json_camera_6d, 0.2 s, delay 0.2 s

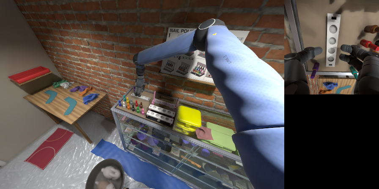R -15 -11 950, -1 77 63, -42 57 -70, 50, tips 0 -38 166, 15 34 161, -15 34 161. Base. Head 0 40. Camera 1769, 0 -76 -65
{"arm": {"position": [-0.015, -0.011, 0.950], "rotation": [0.906, 0.274, -0.323, -0.424, 0.571, -0.703], "gripper": 0.050, "thumb": [0.000, -0.038, 0.166], "index": [0.015, 0.034, 0.161], "middle": [-0.015, 0.034, 0.161]}, "base": [0.000, 0.000, 0.000], "head": [-0.001, 0.701]}

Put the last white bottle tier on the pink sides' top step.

{"arm": {"position": [-0.016, -0.011, 0.950], "rotation": [0.906, 0.275, -0.323, -0.424, 0.571, -0.703], "gripper": 0.049, "thumb": [0.000, -0.037, 0.160], "index": [0.015, 0.036, 0.161], "middle": [-0.015, 0.036, 0.161]}, "base": [0.000, 0.000, 0.000], "head": [0.002, 0.701]}
